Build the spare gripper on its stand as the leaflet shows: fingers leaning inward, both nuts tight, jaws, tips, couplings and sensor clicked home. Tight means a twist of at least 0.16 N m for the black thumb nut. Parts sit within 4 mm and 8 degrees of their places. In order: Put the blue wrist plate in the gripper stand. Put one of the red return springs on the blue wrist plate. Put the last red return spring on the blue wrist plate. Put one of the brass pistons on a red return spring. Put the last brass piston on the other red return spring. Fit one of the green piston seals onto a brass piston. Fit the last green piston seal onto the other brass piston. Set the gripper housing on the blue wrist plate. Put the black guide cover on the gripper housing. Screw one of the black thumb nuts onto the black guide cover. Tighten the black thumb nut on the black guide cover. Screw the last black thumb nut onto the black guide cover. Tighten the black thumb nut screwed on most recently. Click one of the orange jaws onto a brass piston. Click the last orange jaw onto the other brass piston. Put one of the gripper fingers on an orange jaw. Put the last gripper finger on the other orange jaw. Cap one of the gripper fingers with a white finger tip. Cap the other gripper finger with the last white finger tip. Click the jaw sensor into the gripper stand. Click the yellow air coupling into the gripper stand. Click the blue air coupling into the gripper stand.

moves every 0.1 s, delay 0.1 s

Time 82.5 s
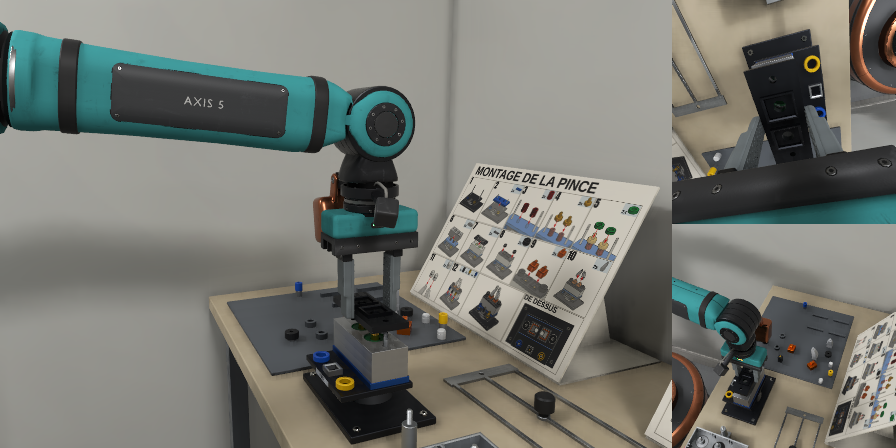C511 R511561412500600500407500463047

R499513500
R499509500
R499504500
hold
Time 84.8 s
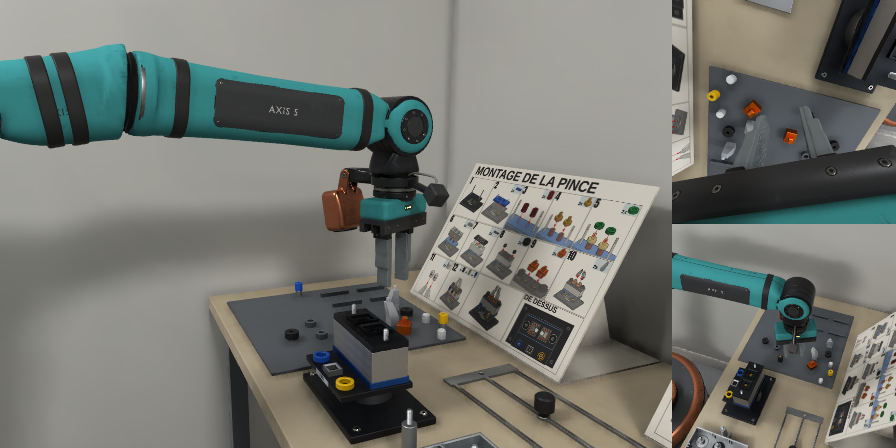C511 R523563452499600499439499421036

R518515564501475499500
R517518560501478500500
R514520547501485500500
R509521532
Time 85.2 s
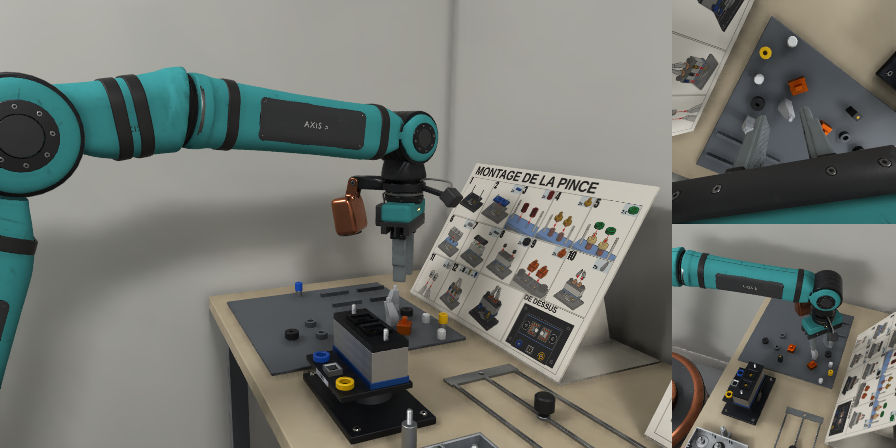C511 R530568474500600500466500406036

R504514516501497500500
R500507506500499500500
hold
hold
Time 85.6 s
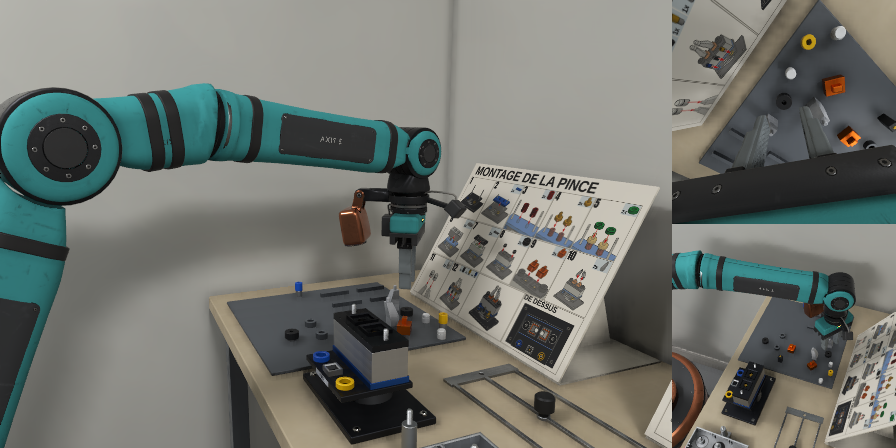C511 R532574482500600500473500404036

R500499499
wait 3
R500498498
hold
hold
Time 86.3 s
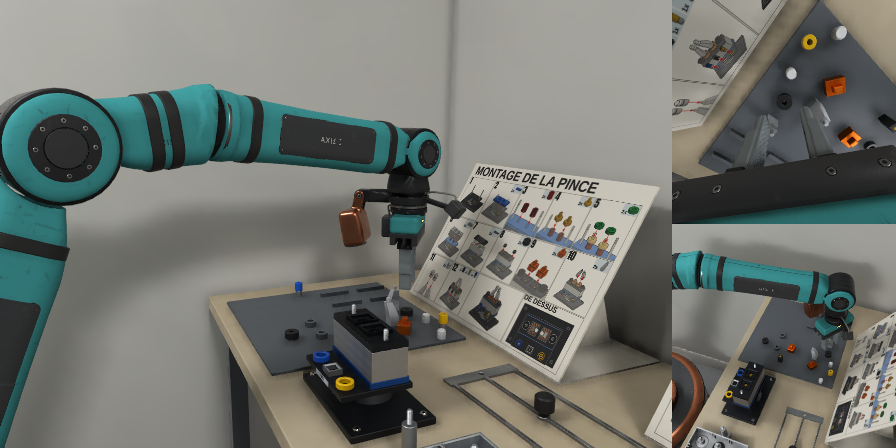C511 R532574482500600500473500404036

hold
hold
R499508499
R499517499
R500526499
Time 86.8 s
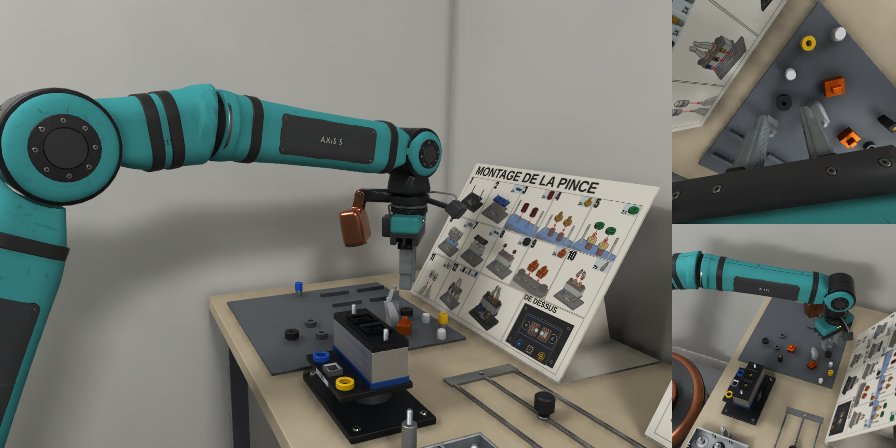C511 R533575482500600500473500404036

R500529499
R499526499
R499520499
hold
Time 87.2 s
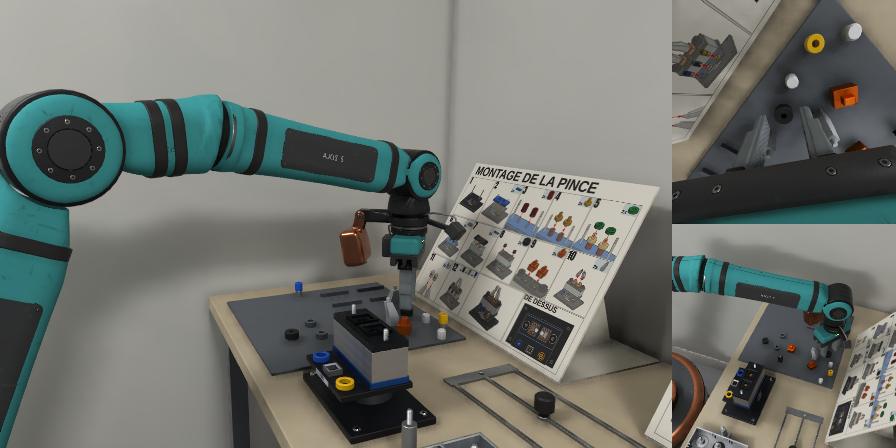C511 R533583482500600500473500404036

R499504500
hold
R499499500501500500464
hold
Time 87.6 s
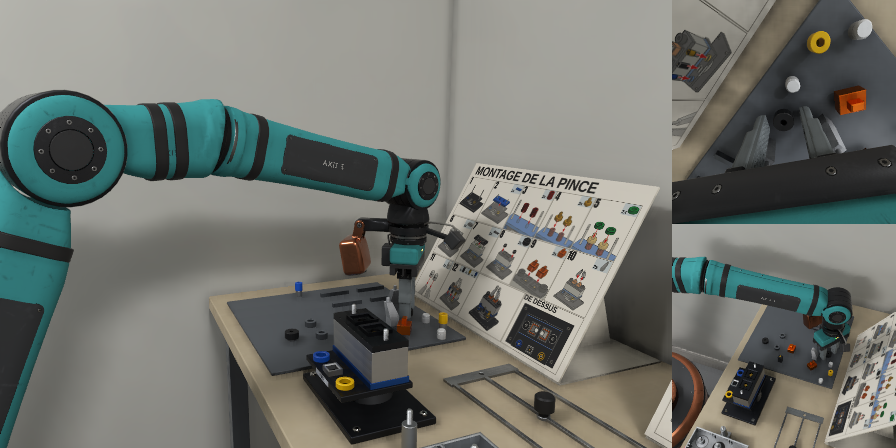C511 R533587482500600500473500404036

hold
hold
R500499499
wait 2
R499487499
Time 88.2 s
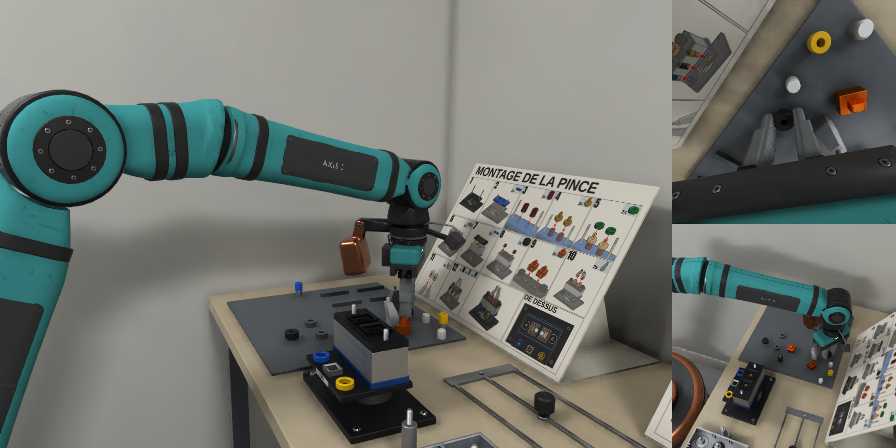C511 R533587482500600501473500404022

R499474498
R495459490500499499500
R491453480500497499500
R484457465500494500500
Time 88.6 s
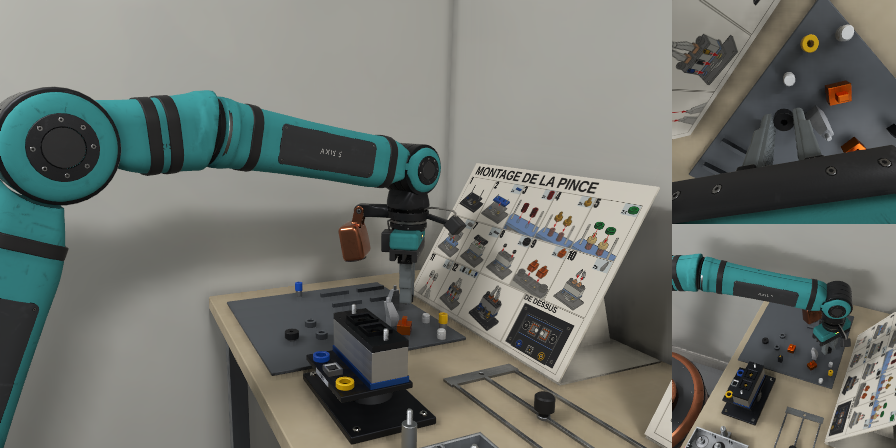C511 R532579481500600501474500403022

R479465452500490500500
R476474444499488500500
R475478441499486500500
R474480441499485500500
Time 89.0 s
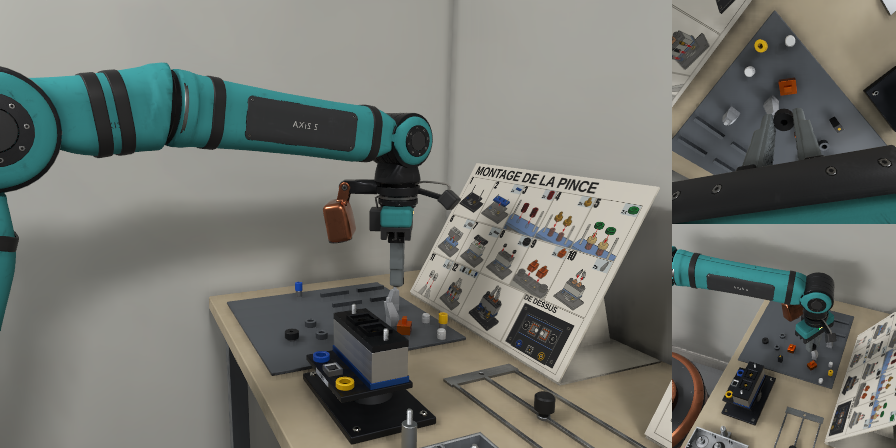C511 R525567465500600501485501401022

R474480440499485500500
R473480440500485500500
R473480440500486500500
R474481440499487501500
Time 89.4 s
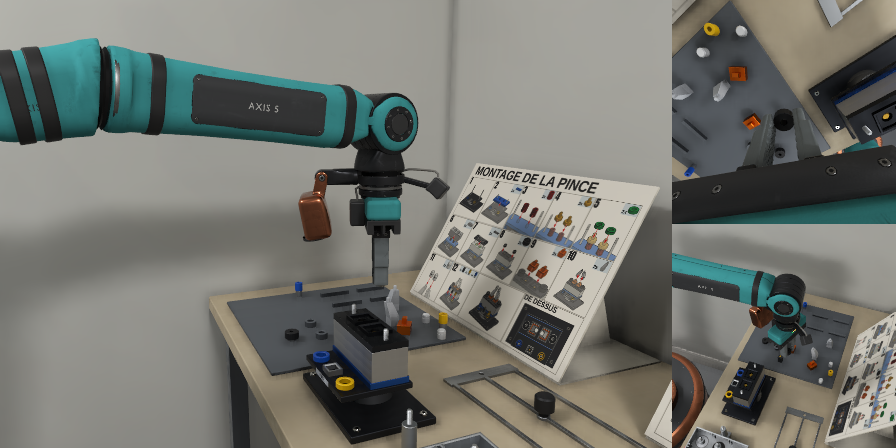C511 R516561444500600501503501400022

R475483443499489500500
R479490453499492500500
R484497465
R491502480
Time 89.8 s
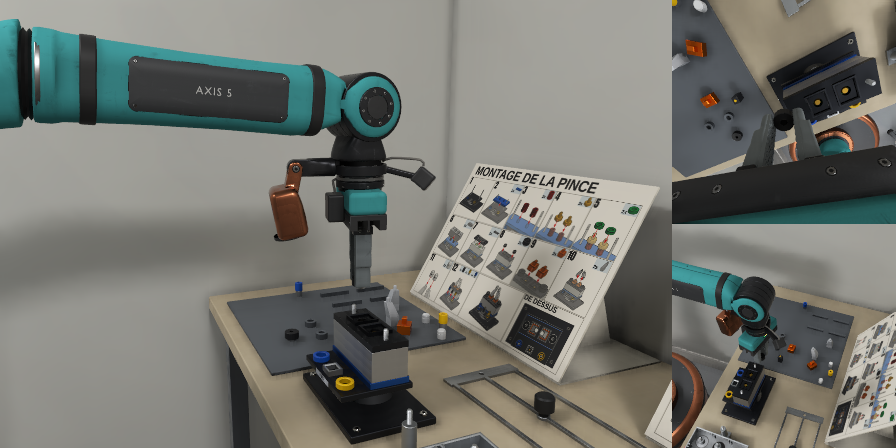C511 R508556426500600501516501401022

R496504490
R498504497
hold
hold
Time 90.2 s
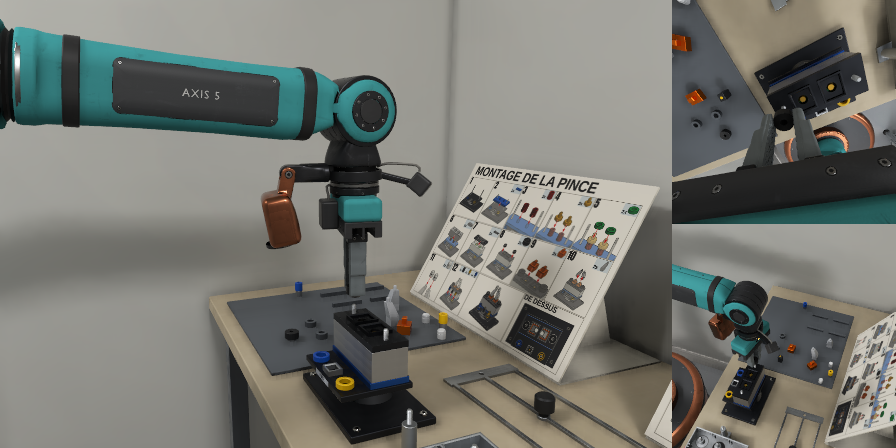C511 R507557423500600500516500401022

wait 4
R498499500
hold
hold
R499499500
hold
hold
R499504500500499500500
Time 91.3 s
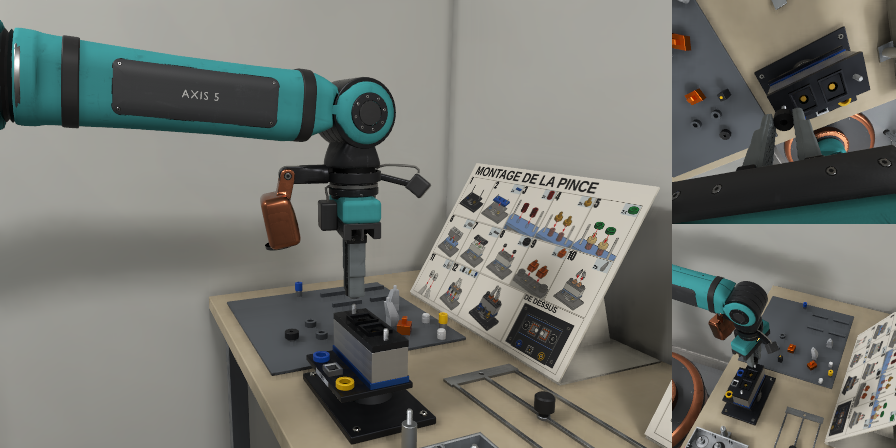C511 R507558423500600500516500401022

R499509500
R499512500
R499511500
R499508500
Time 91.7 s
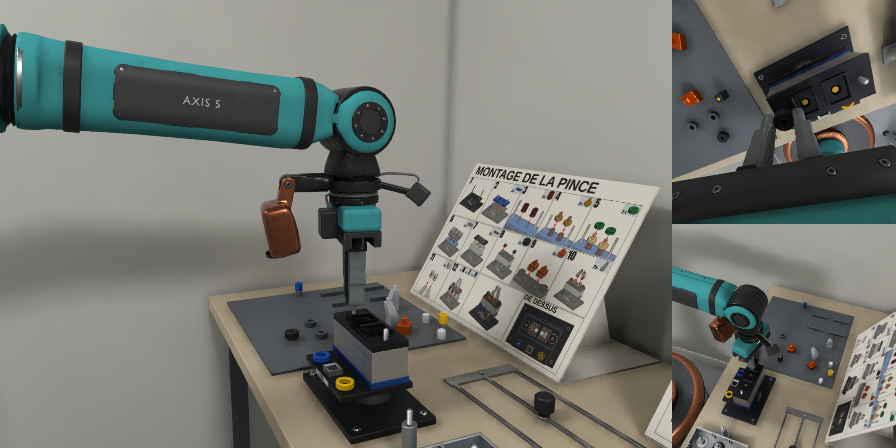C511 R507561423500600500517500401022

hold
hold
hold
R499500500500523500500
R499500500500545500500
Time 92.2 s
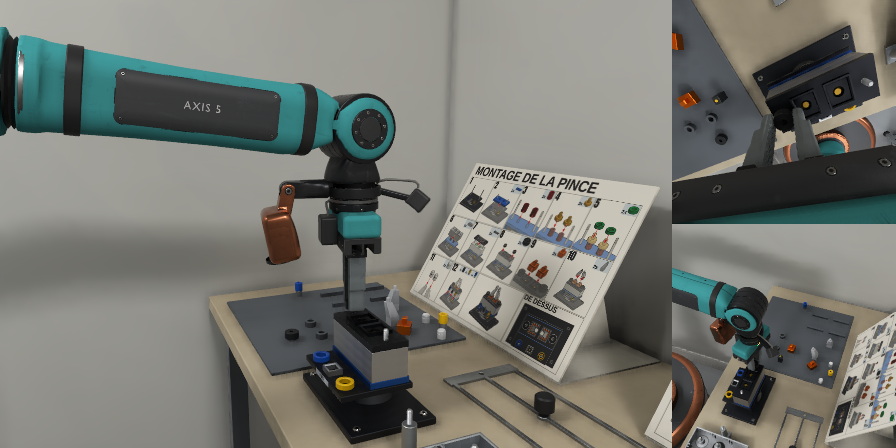C511 R507562423500600500517500401021

R499500500500562500500
R499500500500566500500
R499500500500568500500
R499500500500568500500
